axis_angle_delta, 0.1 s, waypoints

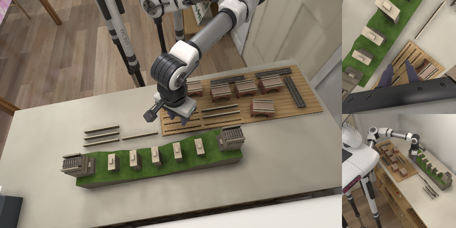R 673 -190 125, 1 0 -100, -91 -43 -1, 33. Base. Camera 932 -302 670, -46 16 -87, 52 85 -12

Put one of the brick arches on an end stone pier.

position: -0.1 5.7 -0.9; rotation: 0.04 0.01 -1.00 9.6
base: 0.0 0.0 0.0
